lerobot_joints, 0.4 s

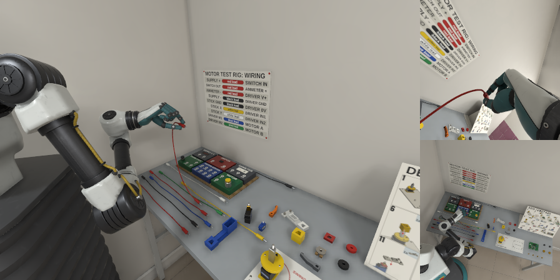R joints -16 22 129 -73 -102 52, 231 -464 349, -14 -82 -56, 24 -57 78, 1, tips 15 34 125, 16 56 126, 7 44 68, -10 41 60, -22 40 54. Torso joints 452. Base. Camera -459 -511 580, 91 -7 -41, -11 -99 -7
{"j1.pos": -15.7, "j2.pos": 22.5, "j3.pos": 129.5, "j4.pos": -73.1, "j5.pos": -101.7, "j6.pos": 52.2, "grip.pos": 1, "thumb_x.pos": 15.2, "thumb_y.pos": 34.2, "thumb_z.pos": 124.7, "index_x.pos": 16.3, "index_y.pos": 56.3, "index_z.pos": 125.5, "middle_x.pos": 6.8, "middle_y.pos": 44.3, "middle_z.pos": 67.6, "ring_x.pos": -10.0, "ring_y.pos": 41.5, "ring_z.pos": 59.6, "little_x.pos": -21.8, "little_y.pos": 40.3, "little_z.pos": 54.2, "t1.pos": 452.0, "forward.pos": 0.0, "left.pos": 0.0, "turn_left.pos": 0.0}

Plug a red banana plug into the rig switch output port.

{"j1.pos": -12.8, "j2.pos": 14.2, "j3.pos": 127.2, "j4.pos": -71.0, "j5.pos": -95.7, "j6.pos": 59.7, "grip.pos": 0, "thumb_x.pos": 16.8, "thumb_y.pos": 39.9, "thumb_z.pos": 123.3, "index_x.pos": 17.0, "index_y.pos": 51.1, "index_z.pos": 124.7, "middle_x.pos": 6.8, "middle_y.pos": 44.2, "middle_z.pos": 67.7, "ring_x.pos": -10.1, "ring_y.pos": 41.4, "ring_z.pos": 59.6, "little_x.pos": -21.5, "little_y.pos": 40.4, "little_z.pos": 54.3, "t1.pos": 452.0, "forward.pos": 0.0, "left.pos": 0.0, "turn_left.pos": 0.0}
